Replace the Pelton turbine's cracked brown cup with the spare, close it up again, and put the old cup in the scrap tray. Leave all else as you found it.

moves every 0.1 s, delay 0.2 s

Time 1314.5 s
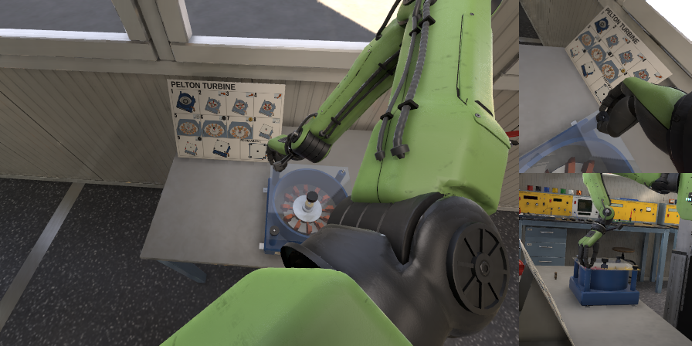C557 R513642349501600498461502592017t515529624i524562625m506561625r490543556e561530339 E463557

R500501499502509502500
hold
hold
R500500500
hold
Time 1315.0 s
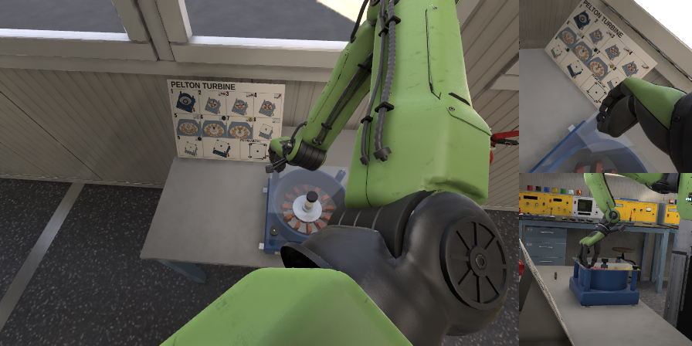C557 R513642349497600502476497597017t515530624i524562625m506562625r490543556e553531342 E463557

Rt502513496i499493498m500494498
Rt500503500i500498500m500498500
Rt500499500i500501500m500501500
Rt500498500i500502500m500502500
Rt500497500i500504500m500504500
Rt500495500i500506500m500507500r500499501
Rt500492500i500509500m500510500r500498505
Rt500494500r500499505
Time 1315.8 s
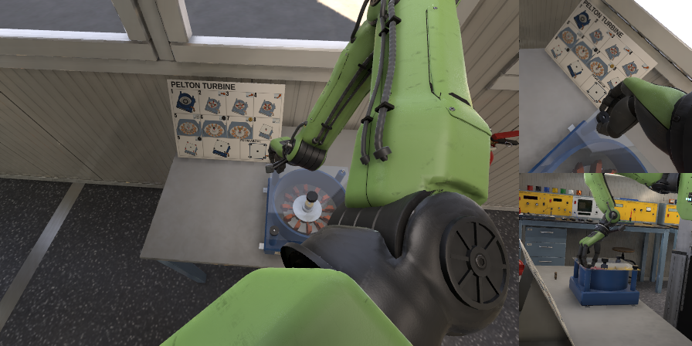C557 R513642349497600502475498597026t515526624i524567625m506566625r490543556e553531341 E463557

Rr500499505
Rr500499505
R500500500499498500500r500499505
R500500500498494498500
R500500500498490497500
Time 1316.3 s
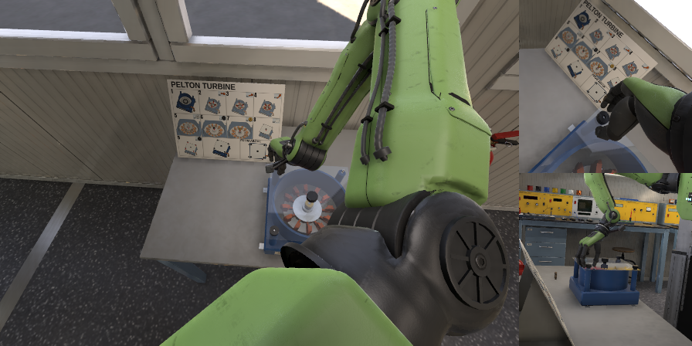C557 R513642349497600501474498597039t515520624i524574625m506574625r490540564e554531341 E463557

R499500500498487497500
R499499501497486498500
R500499500497486499500
R500499500498485500500
R500499500499485501500
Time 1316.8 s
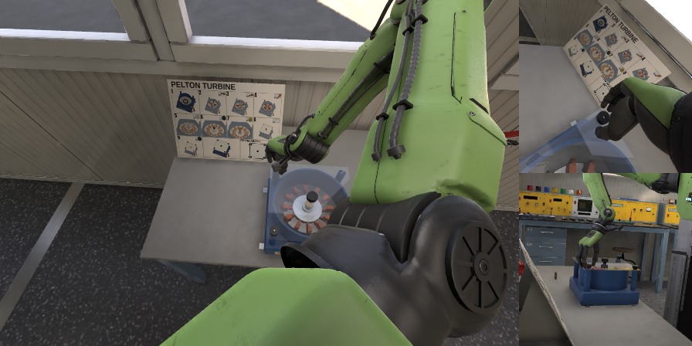C557 R513642349502600497456503590040t515519624i524574625m506574625r490541566e562530339 E463557

R500499500500485502500
R500500500501484502500
R500500500502483502500
R500501500503483501500
R500501500504483500500
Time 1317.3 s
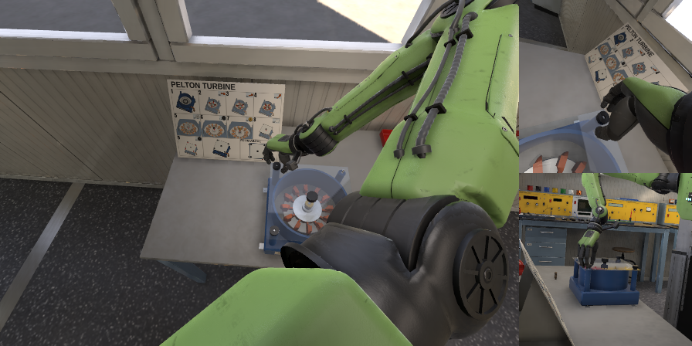C557 R513642349500600498430502571040t515519624i524574625m506574625r490541566e578536331 E463557

R500502499503483499500
R500502500502483500500
R500502500500483501500
R500501501498483501500
R501500501497482501500
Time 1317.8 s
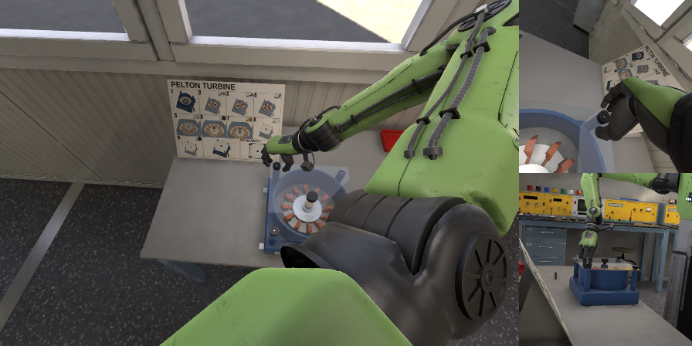C557 R513643349500600502411499546040t515519624i524574625m506574625r490541566e583539328 E463557

R501499501496482501500
R500497500498483500500
R500497499501483499500
R500498499503483498500
R500498498503483497500
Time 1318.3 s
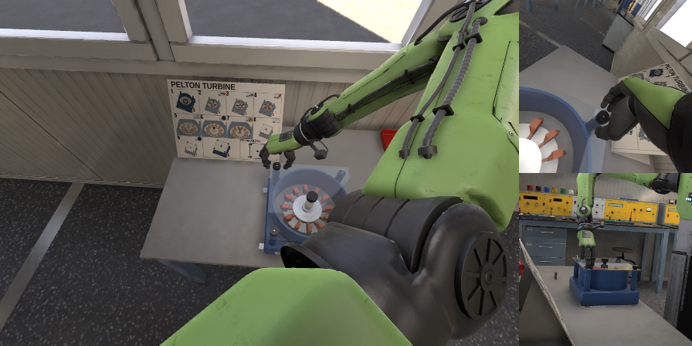C557 R514643348499600499401500515040t515520624i524574625m506574625r490541566e578535331 E463557

R499499499503484496500
R499499499503484497500
R499500499502484497500
R500500500502484497500
R499500500502485497500
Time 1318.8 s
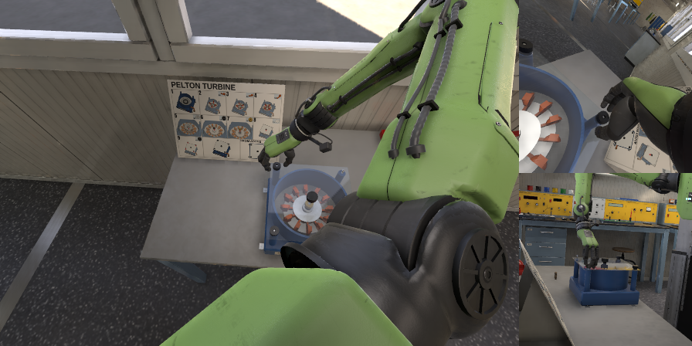C557 R514642348505600505401505485040t515520624i524574625m506574625r490541566e570531335 E463557

R499500500501485498500
R499500500501486498500
R500499500500486498500
R500499499500487498500
R499499500500489498500
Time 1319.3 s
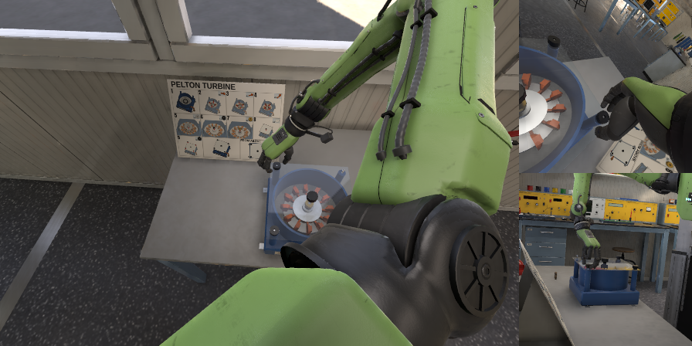C557 R514642348507599508409510459040t515520624i524574625m506574625r490541566e560528338 E463557

R499500500501494499500
R500500500
R501500499500500500500
Rt500505500i500495500m500495500
R500499500
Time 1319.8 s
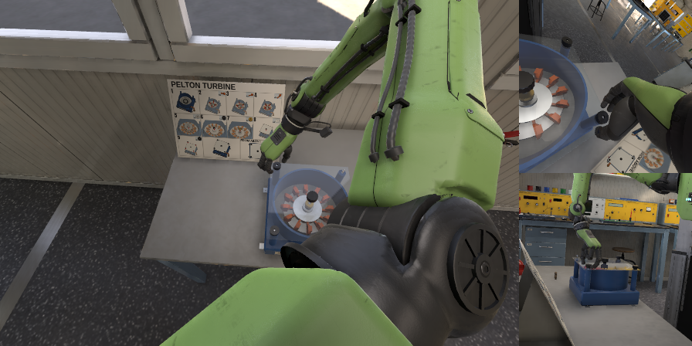C557 R514642348507599509414511450040t515520624i524574625m506574625r490541566e557527340 E463557

Ri500495500m500495500
Rt500503500i500495500m500495500
Rt500503500i500495500m500495500
Rt500503500i500495500m500495500
Rt500504500i499495500m500495500
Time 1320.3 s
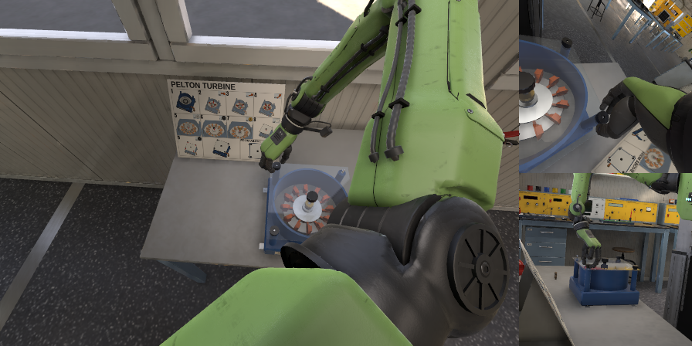C557 R514642348507599509414511450026t515525624i524566625m506566625r490541566e557527340 E463557

Rt500504500i499499500m500495500
Rt500504500m500499500
Rt500505499i499495499m500497499
Rt501512497i499491498m500494497r500500497
Rt501514496i499490497m500492496
R500500500500502500500t501515496i499489497m500491497r500500497
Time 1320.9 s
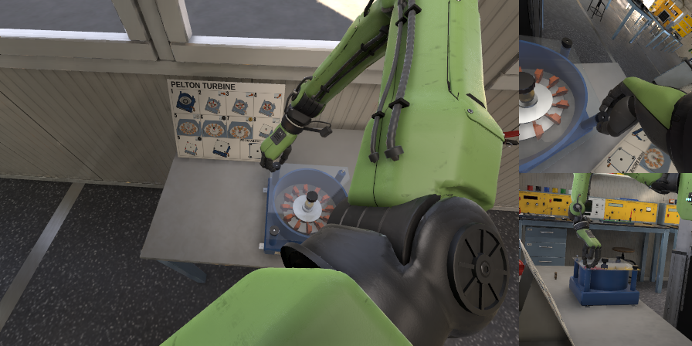C557 R514642348507599509414511450019t515529624i524564626m506563626r490541565e557527340 E463557

R501500500500506501500r500500497
R501500500500510501500
R501500500500513501500t502516495m499491496r500500497
R501501500500514502500t503518494i498489496m499490495r500501497
R501501500499515502500t504520493m499489495
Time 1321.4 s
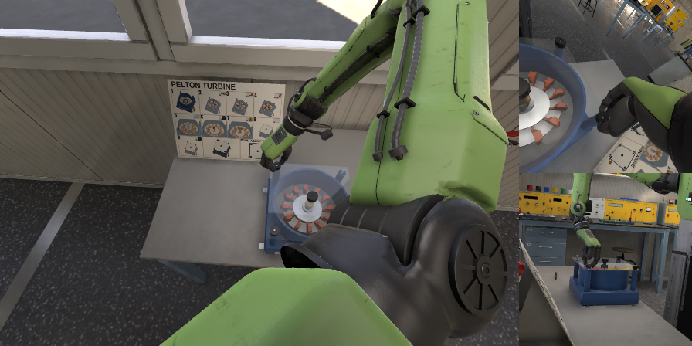C557 R514642348507599508408510461018t514529624i525562626m507562626r490541560e561528338 E463557

R501501500498515503500t504521493i497488496r500501497
R501500500498515503500r500501498
R501500500498516503500
R501501500498516503500r500501499
R501501500498517503500
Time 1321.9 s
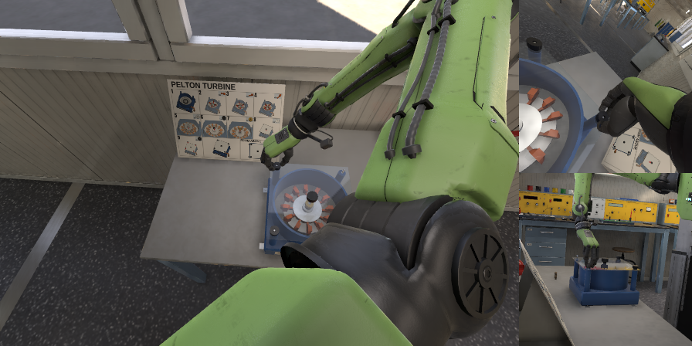C557 R514642348504600504401504488017t515530624i524562626m506562625r490542556e570531335 E463557

R500501500497517503500
R500502500497517503500
R500503500497517502500
R500503500498517502500
R500504499501518501500
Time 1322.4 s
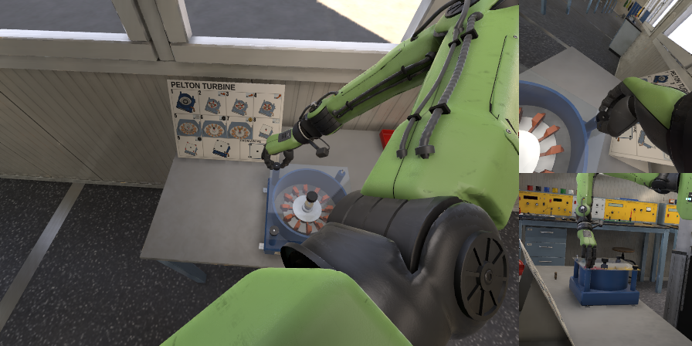C557 R513642349499600499402500519017t515530624i524562626m506561625r490543556e578535331 E463557

R500504499503518499500
R500502498503518498500
R501501498502518498500
R501500499500517500500
R501500499498517501500
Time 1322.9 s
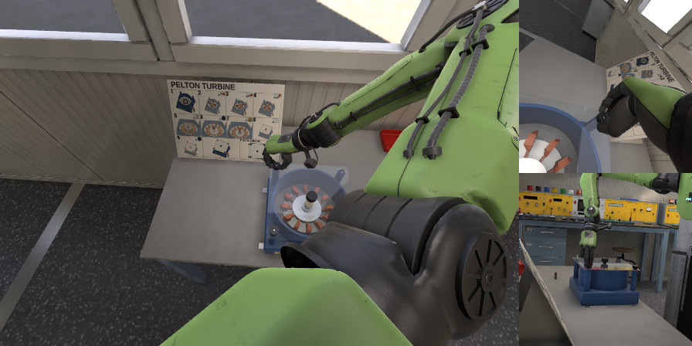C557 R513643349501600503413499549017t515529624i524561625m506560625r490543556e582538329 E463557

R501499500496517501500
R501499500496517500500
R501500500497517499500
R500500499498517498500
R499500499499516498500
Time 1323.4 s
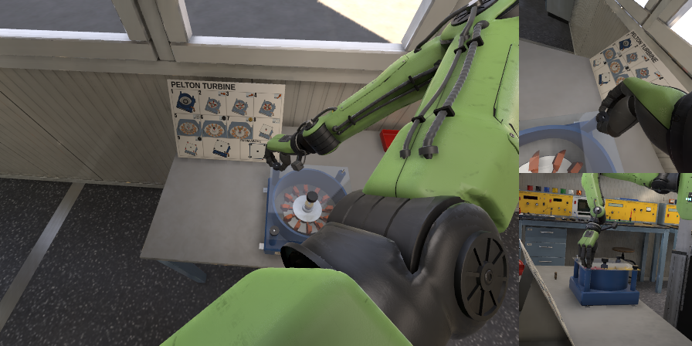C557 R513642349500600497432502574017t515529624i524562626m506561625r490543556e579536331 E463557

R499500499500516498500
R500500499501515499500
R500500499502515500500
R500501499502514501500
R500501499502513501500
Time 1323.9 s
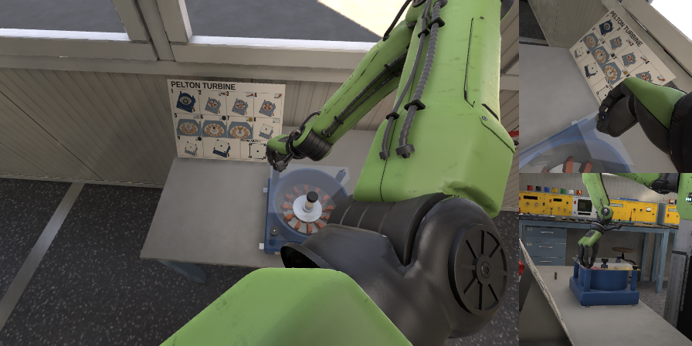C557 R513642349501600497456503590017t516529624i524562626m506561625r490543556e564531337 E463557

R500500499503513502500
R500500499502511503500
R500500499501507502500t501521493m500491497
hold
R499500499
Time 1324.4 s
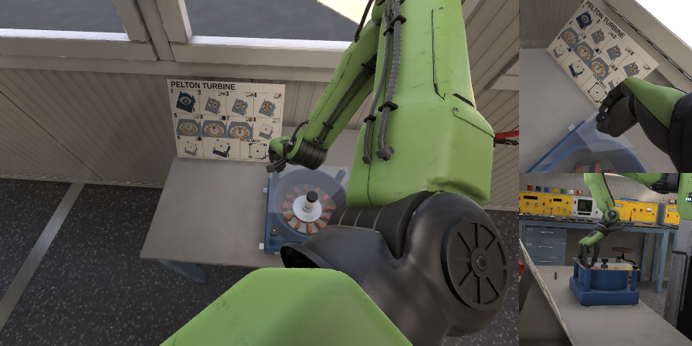C557 R513642349497600501475498597017t515529624i524562626m506561625r490543556e554531341 E463557

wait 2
Rt501514496i499492497m500494497
Rt500503499i500498499m500498499
Rt500499500i500501500m500501500
Rt500498500i499502500m500502500
Rt500497500i499503500m500503500
Rt500495500i500507500m500507500r500500501
R500500500t500491500i500511500m500512500r500499505
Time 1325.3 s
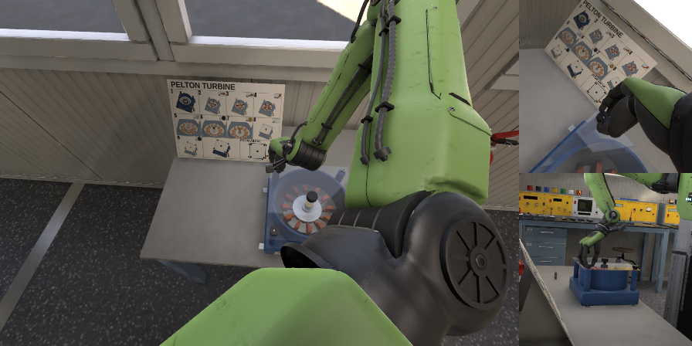C557 R513642349497600502476498597022t515527624i524564626m506564626r490543556e553531341 E463557

Rt500494500i500508500
Rm500505499r500499505
Rr500499505
R500500500500498499500m500499500r500499505
R500500500499494498500t501500500
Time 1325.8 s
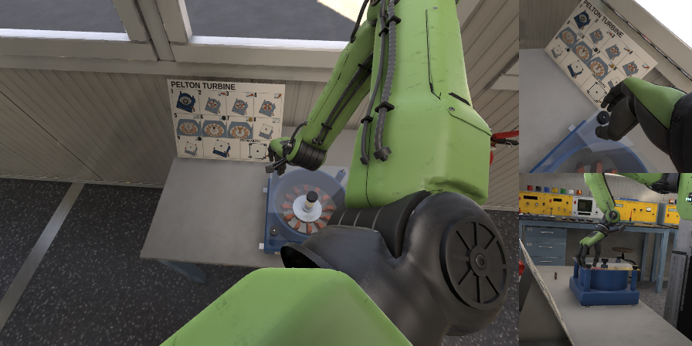C557 R513642349497600501476498597040t514520624i524574626m506575625r490542561e553531341 E463557

R500500500498490497500r500499502
R500499500497487497500
R499499501497486498500
R499499501497486499500
R500499501498485500500
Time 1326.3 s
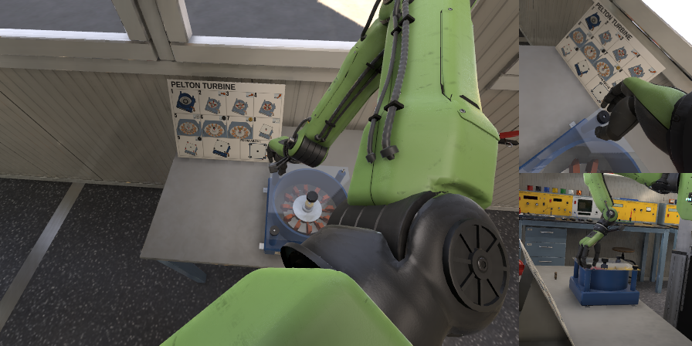C557 R513642349501600498461502592040t515519624i524574626m506574625r490540566e561530339 E463557

R500499501499485501500
R501500500499484501500
R501500499501484502500
R500500499502484502500
R500500499503484502500
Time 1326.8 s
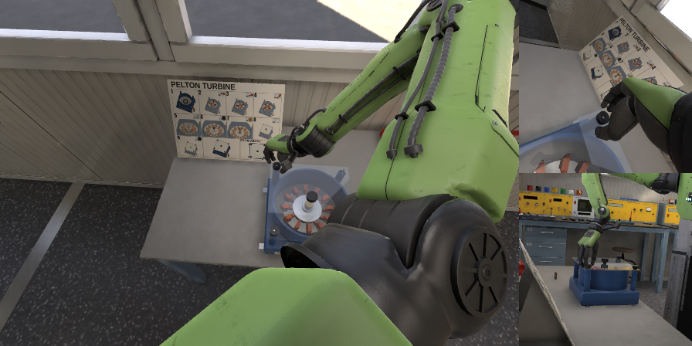C557 R513642349502600496439504579040t515519624i524574626m506574625r490540566e572533334 E463557

R500501500504483501500
R499502499504483500500
R499502500503483499500
R499502500500482500500
R500501501497482501500
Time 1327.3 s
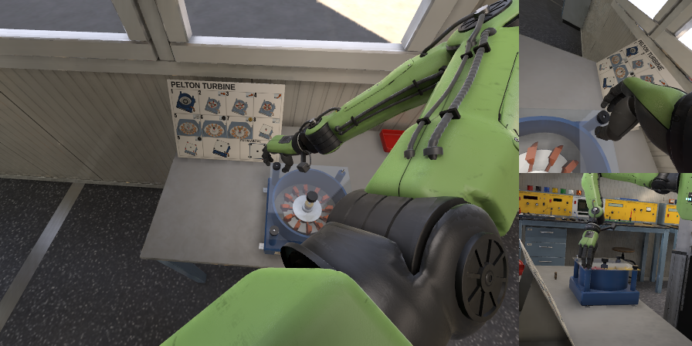C557 R513643349500600502416499555040t515519624i524574626m506574625r490540566e583539328 E463557

R501500501496483502500
R501499501497483501500
R500498500499483500500
R499498500501483498500
R499498499502483497500
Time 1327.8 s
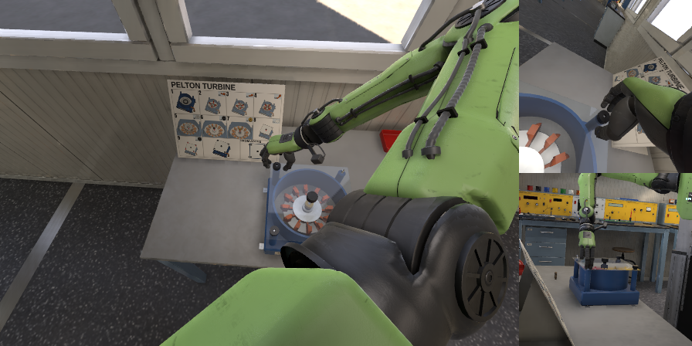C557 R514643349498600498403499525040t515519624i524574626m506574625r490540566e579536330 E463557

R500498499503483497500
R500499499503483497500
R500499499503483497500
R499500499502484497500
R499500500502485497500
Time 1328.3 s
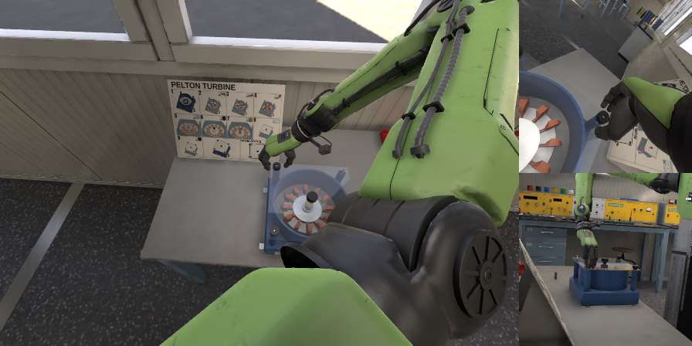C557 R514642348503600503400503494040t515519624i524574626m506574625r490540566e571532334 E463557

R499500500501485497500
R500499499501485498500
R500500500501486498500
R500500500501486498500
R499499500501487498500
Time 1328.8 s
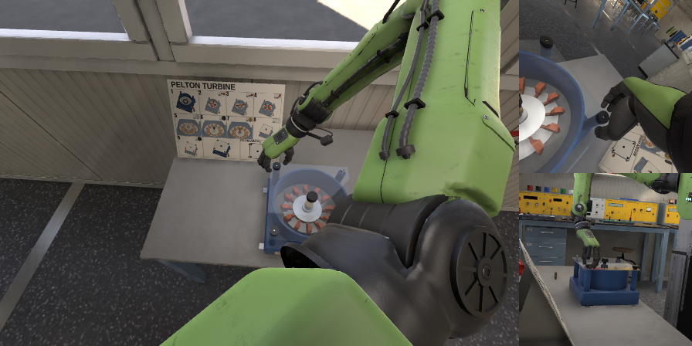C557 R514642348506600508406508466040t515519624i524574626m506574625r490540566e563528338 E463557

R499499500500489498500
R500500499500494499500
hold
R500500500500500500500
R500499500t500504500i500494500m500495500
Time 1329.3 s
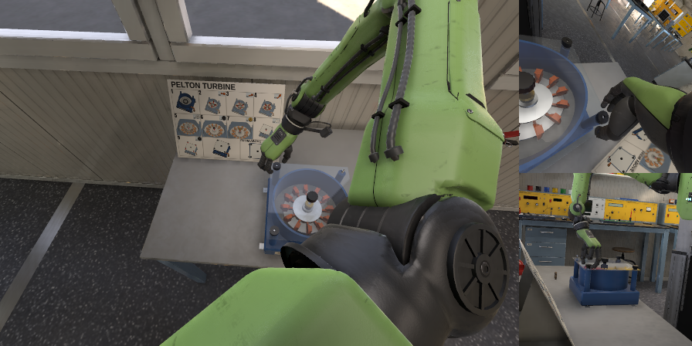C557 R514642348507599509414511450040t515519624i524574626m506574625r490540566e557527339 E463557

hold
Rt500504500i500494500m500495500
Rt500503500i500493499m500495500
Rt499503500i500494500m500495500
Rt499503500i500494500m500495500
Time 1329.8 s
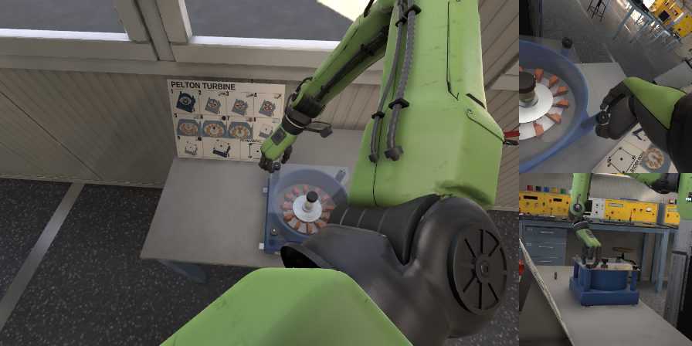C557 R514642348507599509414511450030t516523624i524568626m506569625r490540566e557527340 E463557

Rt500504500i499500500m500495500
Rt500504500i500501499m500495500
Rt500504500m500500499
Rt500501500i500497500m500498499
Rt501509498i499493499m500494498r500500498
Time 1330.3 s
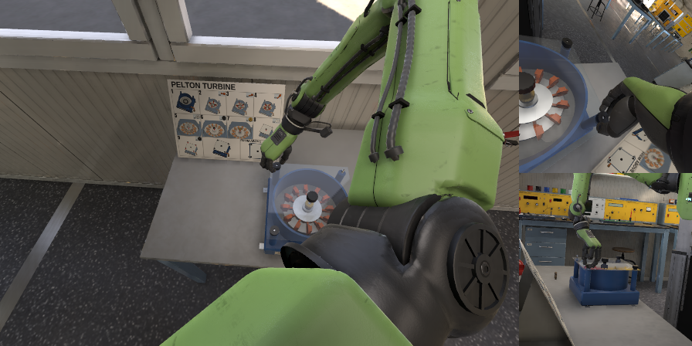C557 R514642348507599509414511450021t515528624i524565625m506563626r490540566e557527340 E463557

Rt501516495i498489497m500489496r500500497
R500500500500501500500t501514496i499491498m500491497r500500497
R500500500500506501500t501513496r500500497
R500500500500511501500i499493498r500500497
R501500500500513502500r500500497
R501500500499514502500i498493497r500500497
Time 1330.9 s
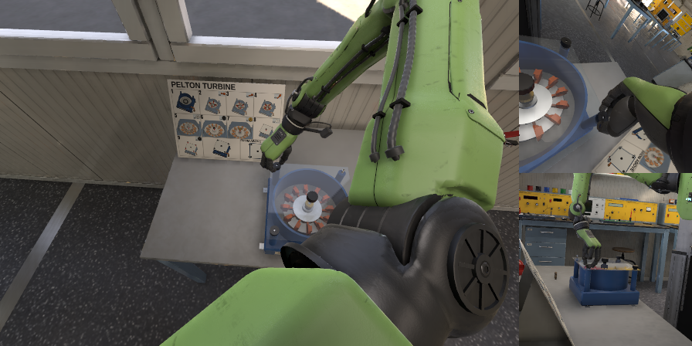C557 R514642348507599509411510455018t515529624i524563626m506562626r490540562e560527339 E463557

R501500500499514502500t502513496r500501497
R500501500499515502500t502515495i498491497m499491496r500501497
R500500500499515503500t502516495
R500500500498516503500t502512497i499493498m500492497r500501498
R501500501497516503500
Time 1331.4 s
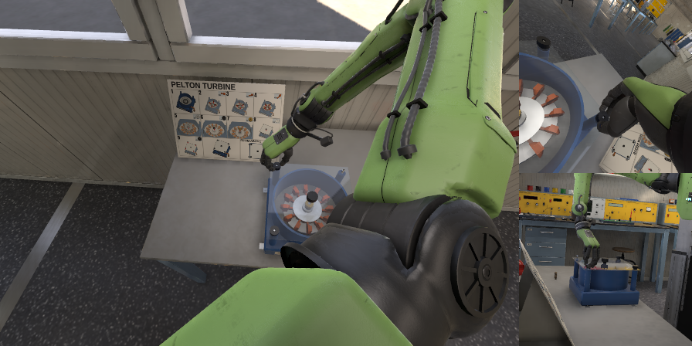C557 R514642348505600506402506480018t515530624i524563625m506562625r490541557e569530335 E463557

R501501501497516503500r500501499
R500501500497517503500t502513497i499492498r500501500
R501502500497517503500t502515495i499491497m499491496
R501503501497517503500t502518494i498491497
R500503500499518502500t502519494i498490497m499490495
